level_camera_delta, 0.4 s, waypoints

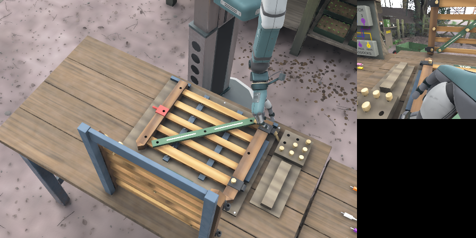R 351 1294 785, 50 77 -40, -60 -2 -80, 17, tips 15 23 124, 16 66 125, 6 43 74. Base. Camera 1397, 0 85 53, 100 0 0

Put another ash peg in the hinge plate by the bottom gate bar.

R501500498497506492498t500503501i500502501m500500501 B500500500
